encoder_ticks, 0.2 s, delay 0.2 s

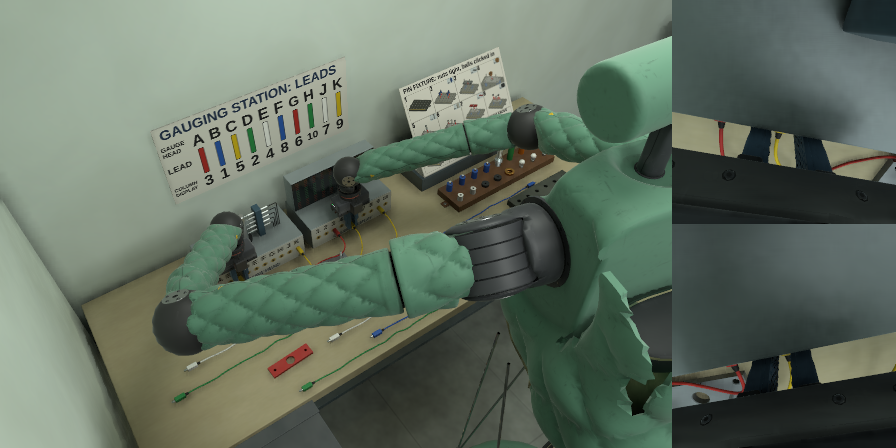R joints 70 -5 -101 65 -105 74 -121, 746 292 48, 0 -1 -100, 27 -96 0, 12. L joints 44 75 -71 92 -103 65 -146, 644 659 49, 0 0 -100, 27 -96 0, 20. Torso joints 931. Base. Camera -453 633 1332, 68 -16 -72, -29 -96 -5
2846,1993,900,2788,854,2887,666,12,2547,2903,1241,3095,876,2782,381,20,931,0,0,2048

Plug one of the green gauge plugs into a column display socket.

2853,2002,901,2813,851,2888,680,26,2546,2917,1243,3116,873,2781,391,26,931,0,0,2048
